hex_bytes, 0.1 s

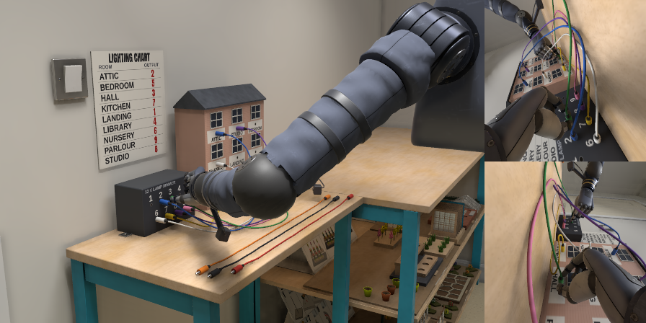R 2 379 1450, -79 50 34, -53 -28 -80, 6, tips 15 32 124, 15 62 125, 6 43 74, -10 40 66, -21 39 59. L -157 345 1199, -79 33 52, -53 5 -84, 0, tips 15 -37 124, 19 -57 126, 7 -45 63, -10 -43 56, -22 -41 51. Base. Camera 1199, 0 21 98, 100 1 0

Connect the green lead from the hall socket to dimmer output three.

800800800800800800EF78008008008008008008008008008008008008008008007F980080D800800800FFF8107F37F7800800800800800800800800800800800800800800800
